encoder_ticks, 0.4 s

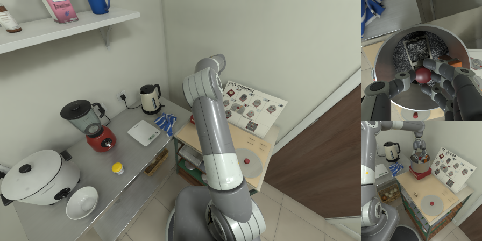R joints -27 48 -45 75 9 81 10, 719 1 1129, 3 -3 -100, 61 -79 4, 29, tips 0 -24 174, 30 11 174, 0 28 178, -30 10 174. Torso joints 880. Base. Camera 17 162 1745, 64 4 -76, 6 -100 0
1739,2589,1538,2904,2151,2969,2167,29,0,-24,174,30,11,174,0,28,178,-30,10,174,880,0,0,2048

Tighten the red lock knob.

1683,2673,1382,2871,2239,3079,2667,14,0,-6,168,30,13,174,0,9,173,-30,11,174,880,0,0,2048
